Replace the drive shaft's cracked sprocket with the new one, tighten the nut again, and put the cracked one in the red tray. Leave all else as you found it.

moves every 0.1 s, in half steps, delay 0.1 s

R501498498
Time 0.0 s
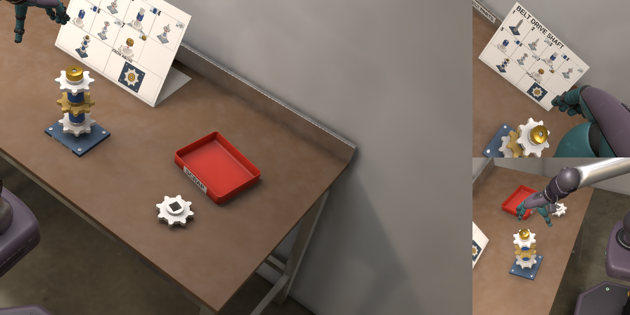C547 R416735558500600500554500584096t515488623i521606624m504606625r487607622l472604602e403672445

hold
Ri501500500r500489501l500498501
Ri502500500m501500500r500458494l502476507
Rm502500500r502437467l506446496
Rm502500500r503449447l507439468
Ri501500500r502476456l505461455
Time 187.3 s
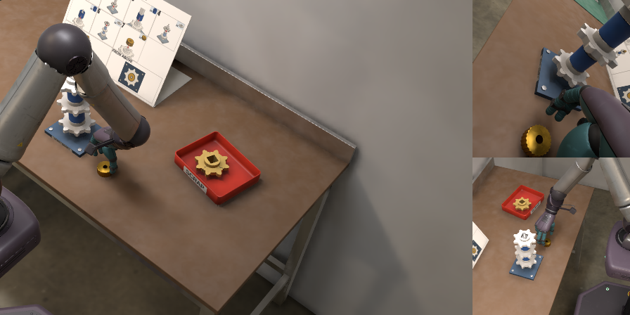C547 R459819532500600500440500580062t515509625i524586625m506586625r490540566l478539560e447691483

R498520499t500501500i499500500m501500500r499500500l501500500
R498522499t500507500i500497500m500497500r500500499l500500499e510514513
R497522500t500499500i501500500m500499500r500500501l500500501
R497520500t500506500i500497500m500496500r500500499l500500499
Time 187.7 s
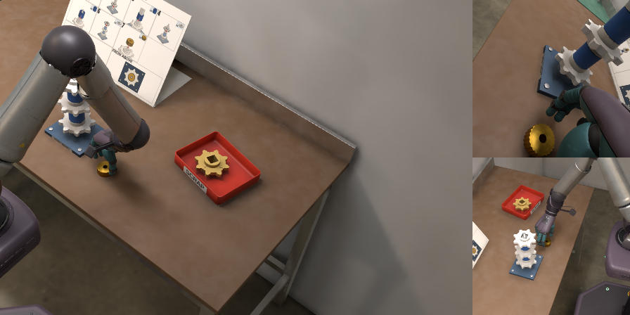C547 R458823532500600500440500580056t515513625i524584625m506583625r490540565l478539559e449693485

R500518500t500498500i500499500m500499500r500500501l501500500
R501512498
R501510498l500500501
R501508498
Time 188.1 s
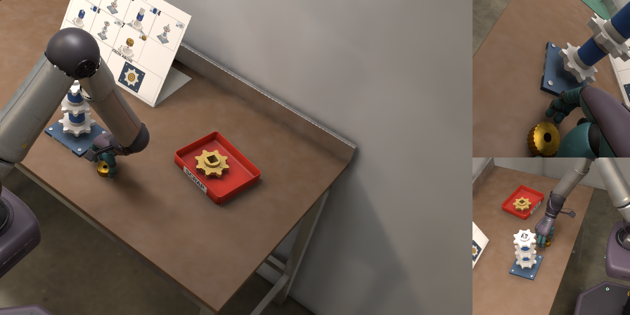C547 R458825532500600500440500580055t515512625i524582625m506582625r490540566l479539559e451695486

hold
hold
hold
Rt500505500i500495500m500495500
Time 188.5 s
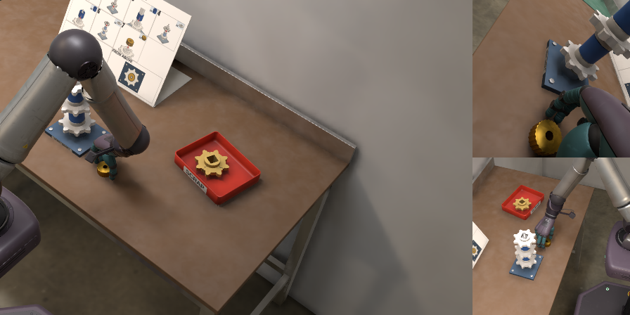C547 R459826532500600500440500580056t515511625i524582625m506582625r490540566l478539560e452695486

hold
Rt500505500i500495500m500495500
Rt500504500i500495500m500495500
Rt500504500i500495500m500495500
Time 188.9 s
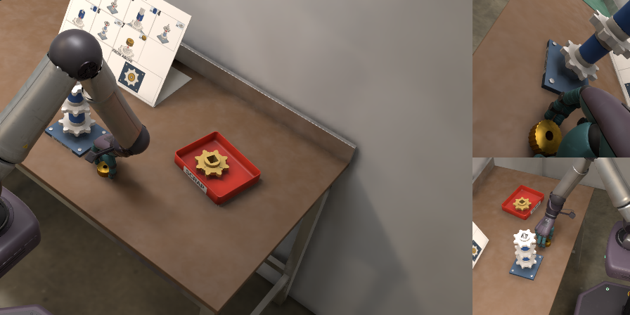C547 R459826532500600500440500580043t515517625i524576626m506575625r490540566l478539560e452695486

Rt500504500i500495500m500495500
Rt500504500i500495500m500495500
Rt500501500i500499500m500499500
Rt500509498i500496499m500496498r500500498l501500499
Rt501518496i499492498m500493497r500500497l501500497
Rt501523495i499490498m500490497
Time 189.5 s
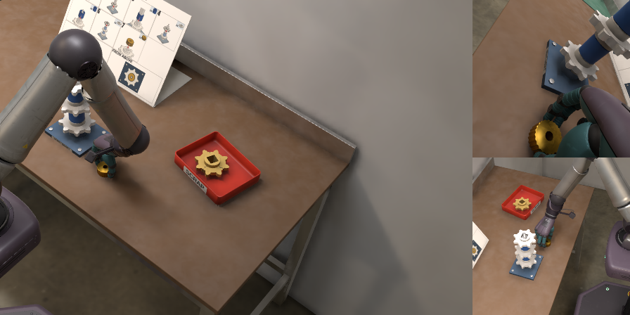C547 R459826532500600500440500580037t515520624i524572625m506572625r490540564l479539558e452695486

Rt501521495i499490498r500500497l501500497
Rt502522495i499488498m500489497r500500497l501500497
hold
Rr500500497l500500498
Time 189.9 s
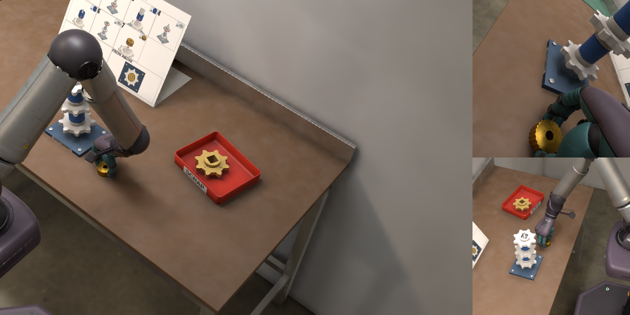C547 R459826532500600500440500580036t515521624i524571626m506572625r490540561l479539555e452695486

Rl500500498
hold
R500494497i498489497r500501497l500501498
R500488497
R501478498
R501466498
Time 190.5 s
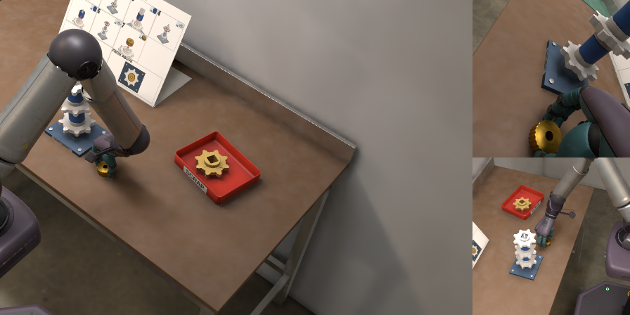C547 R459825532500600500440500580036t515520624i524571625m506572625r490541557l479540552e451694486

R500456500r499501499l500501499
R498446499
R497436498
R500426497r500502499
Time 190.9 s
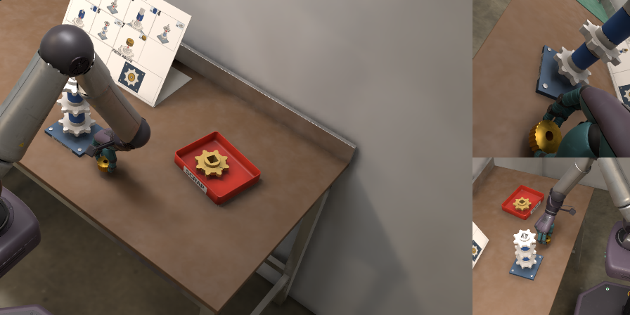C547 R459817532500600500440500580036t515520624i524571625m506572625r490541556l478541551e446689483

R498420499
R497414500
R495412504500492500500
R491410508500476500500
